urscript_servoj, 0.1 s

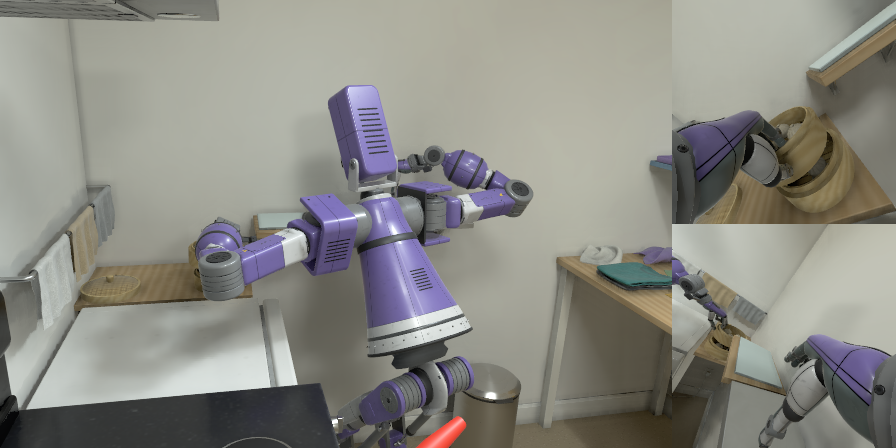R joints -63 76 129 140 126 -46 -8, 353 -198 294, 31 35 -88, 59 66 47, 96, tips 15 -12 123, 21 106 124, 4 106 125, -13 107 122. L joints 138 112 -108 139 -121 39 -153, 423 339 112, 36 -4 -93, -91 19 -36, 6, tips 15 -38 124, 25 -58 125, 4 -59 126, -10 -43 56. Torso joints 367. Base. Camera -1124 892 724, 81 -51 -29, -53 -85 2
servoj([-1.0995, 1.3329, 2.2453, 2.4376, 2.2036, -0.8105, -0.1377]) # right
rq_move(0) # right
set_thumb([0.015, -0.012, 0.123]) # right
set_index([0.021, 0.106, 0.124]) # right
set_middle([0.004, 0.106, 0.125]) # right
set_ring([-0.013, 0.107, 0.122]) # right
servoj([2.3999, 1.9550, -1.8876, 2.4307, -2.1071, 0.6722, -2.6643]) # left
rq_move(238) # left
set_thumb([0.015, -0.038, 0.124]) # left
set_index([0.025, -0.058, 0.125]) # left
set_middle([0.004, -0.059, 0.126]) # left
set_ring([-0.010, -0.043, 0.056]) # left
set_torso([0.367])
set_base([0.000, 0.000, 0.0000])

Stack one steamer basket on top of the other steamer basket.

servoj([2.3743, 1.9766, -1.8986, 2.4363, -2.0852, 0.6227, -2.7205]) # left
rq_move(255) # left
set_thumb([0.018, -0.065, 0.111]) # left
set_index([0.020, -0.042, 0.118]) # left
set_middle([0.005, -0.044, 0.117]) # left
